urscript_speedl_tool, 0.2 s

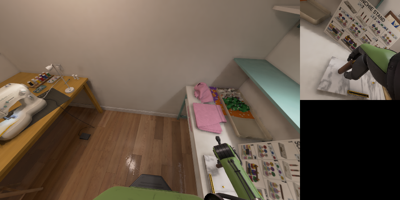R 449 710 116, -1 100 0, 95 1 -31, 39, tips 15 20 124, 24 73 125, 6 74 125, -10 40 66. Base. Head 5 48. Camera 1575, 0 74 67, 100 0 0

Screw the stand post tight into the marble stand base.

speedl(in_tool([0.000, 0.002, 0.000, 0.05, 0.02, -0.70]), a=5)
rq_move(153)
set_thumb([0.000, 0.000, 0.000])
set_index([0.000, 0.000, 0.000])
set_middle([0.000, 0.000, 0.000])
set_ring([0.000, 0.000, 0.000])
set_base([0.000, 0.000, 0.00])
set_head([0.00, 0.00])
